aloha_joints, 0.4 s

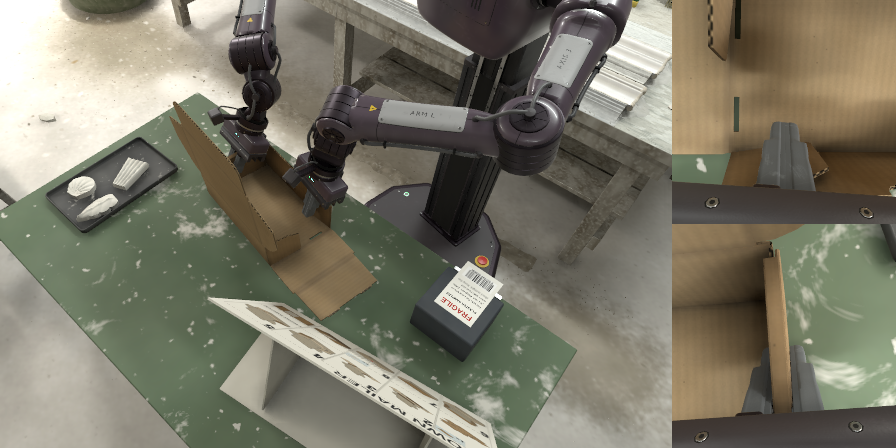R joints 70 38 -94 87 -47 -35 126, 600 -160 845, 50 0 -87, 0 -100 0, 9. L joints 73 24 -91 85 -67 -22 145, 529 38 863, 22 -12 -97, -3 -99 12, 0. Torso joints 771. Base. Camera 904 566 1690, -39 -45 -80, -78 62 3
[1.277, 0.412, -1.595, 1.478, -1.168, -0.382, 2.532, 0.00, 1.216, 0.669, -1.645, 1.519, -0.827, -0.612, 2.198, 0.08, 0.771, 0.000, 0.000, 0.000]

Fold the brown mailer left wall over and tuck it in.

[1.337, 0.483, -1.544, 1.516, -1.239, -0.344, 2.513, 0.00, 1.206, 0.670, -1.657, 1.520, -0.797, -0.625, 2.190, 0.00, 0.771, 0.000, 0.000, 0.000]
